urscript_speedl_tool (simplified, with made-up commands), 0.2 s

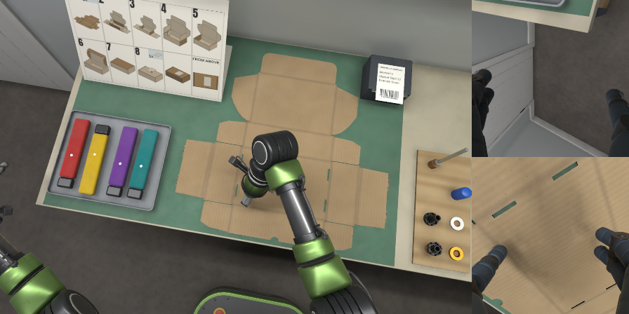R 71 951 181, 11 98 15, 55 -18 81, 102, tips 0 -60 145, 12 59 146, -12 59 146. L -596 911 145, -12 88 47, -15 45 -88, 126, tips 0 75 145, 12 -74 147, -12 -74 147. Base. Camera 1760, 1 97 26, 100 -1 0

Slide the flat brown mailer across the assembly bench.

right: speedl(in_tool([-0.024, 0.024, 0.006, -0.15, -0.03, 0.58]), a=5)
right: rq_move(69)
right: set_thumb([0.000, 0.023, 0.000])
right: set_index([0.000, -0.018, 0.000])
right: set_middle([0.000, -0.018, 0.000])
left: speedl(in_tool([0.092, -0.205, 0.025, 0.57, -0.03, -0.23]), a=5)
left: rq_move(0)
left: set_thumb([0.000, 0.000, 0.000])
left: set_index([0.000, 0.000, 0.000])
left: set_middle([0.000, 0.000, 0.000])
set_base([0.000, 0.000, 0.00])
